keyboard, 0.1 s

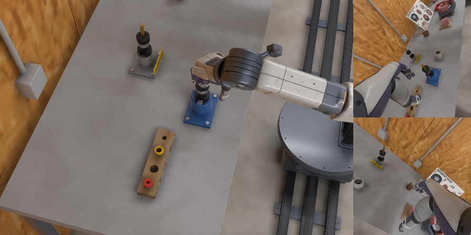R 214 886 1122, 0 100 0, -97 0 26, 96, tips 15 -12 123, 21 106 124, 4 106 125, -13 107 122, -28 104 102. L 72 907 643, 0 100 0, 52 0 -85, 52, tips 15 -13 124, 24 -81 125, 6 -80 126, -10 -40 66, -22 -39 60. Camera 1184, -2 85 52, 100 2 0

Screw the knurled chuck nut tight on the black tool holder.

L> d2 f2 s10 q2 x1
